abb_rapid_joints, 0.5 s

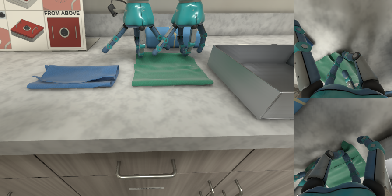R joints 82 25 -72 60 -97 89 35, 562 -115 30, 0 -7 -100, -97 -26 2, 0, tips 0 -5 122, 53 0 123, 0 7 122, -96 0 108. L joints 90 13 -82 47 -85 82 66, 557 24 28, 0 0 -100, 96 27 0, 0, tips 0 6 123, 101 0 104, 0 -8 123, -93 0 112. Torso joints 483. Base. Head 0 39. Camera 163 0 167, 78 0 -63, 0 -100 0
T_ROB_R: MoveAbsJ [82.1,25.2,-72.4,60.0,-97.5,89.3,35.2], vmax, fine, tool0;
T_ROB_R: g_MoveTo 0.0;
T_ROB_R: Set_thumb [0.0,-4.7,122.2];
T_ROB_R: Set_index [52.6,0.0,123.3];
T_ROB_R: Set_middle [0.0,7.0,122.5];
T_ROB_R: Set_ring [-96.4,0.0,108.4];
T_ROB_L: MoveAbsJ [89.8,12.8,-82.4,46.8,-85.3,81.6,66.2], vmax, fine, tool0;
T_ROB_L: g_MoveTo 0.5;
T_ROB_L: Set_thumb [0.0,5.6,122.7];
T_ROB_L: Set_index [101.0,0.0,103.7];
T_ROB_L: Set_middle [0.0,-8.3,122.8];
T_ROB_L: Set_ring [-92.7,0.0,111.6];
Set_torso [482.7];
Set_base [0.0,0.0,0.0];
Set_head [0.1,38.9];

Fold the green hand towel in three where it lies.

T_ROB_R: MoveAbsJ [82.0,30.9,-71.4,74.7,-96.1,92.0,44.1], vmax, fine, tool0;
T_ROB_R: Set_thumb [0.0,-2.2,120.8];
T_ROB_R: Set_index [52.9,0.0,123.3];
T_ROB_R: Set_middle [0.0,2.4,120.2];
T_ROB_R: Set_ring [-97.9,0.0,106.9];
T_ROB_L: MoveAbsJ [91.4,19.5,-82.1,63.4,-85.0,82.8,76.7], vmax, fine, tool0;
T_ROB_L: g_MoveTo 0.0;
T_ROB_L: Set_thumb [0.0,1.9,120.8];
T_ROB_L: Set_index [100.9,0.0,104.0];
T_ROB_L: Set_middle [0.0,-2.4,120.0];
T_ROB_L: Set_ring [-95.7,0.0,108.5];
Set_base [0.2,0.0,0.0];
